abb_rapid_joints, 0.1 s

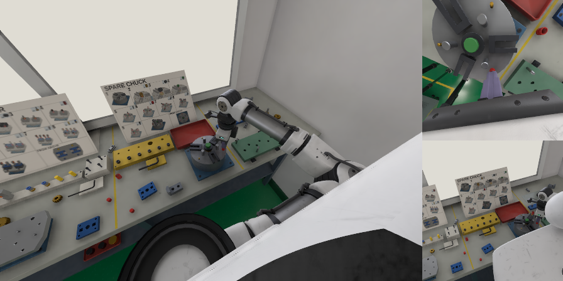R joints 97 90 -83 119 94 -96 -21, 575 -261 961, 0 0 -100, 68 -73 0, 0. Torso joints 657. Base. Head -26 49. Camera 241 -34 1446, 59 -29 -75, -44 -90 0
MoveAbsJ [97.2,90.2,-82.8,118.9,93.7,-96.1,-21.0], vmax, fine, tool0;
g_MoveTo 0.0;
Set_torso [657.2];
Set_base [0.0,0.0,0.0];
Set_head [-25.8,48.6];

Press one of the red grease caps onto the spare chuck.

MoveAbsJ [97.1,90.9,-81.3,118.6,95.0,-97.1,-21.0], vmax, fine, tool0;
g_MoveTo 28.0;
Set_base [0.0,0.1,0.0];
